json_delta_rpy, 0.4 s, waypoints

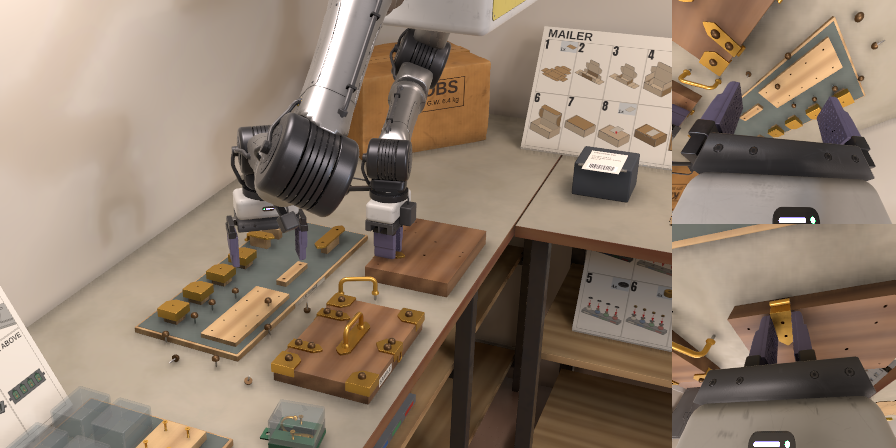R 126 5 842, 0 0 -100, 6 -100 0, 21. L 202 296 948, 0 0 -100, 76 65 0, 94. Base. Camera -539 1464 1648, 42 -80 -43, -89 -46 -1

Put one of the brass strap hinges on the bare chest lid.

{"right": {"position": {"x": 0.1, "y": -0.2, "z": -0.1}, "grip": 0.15}}
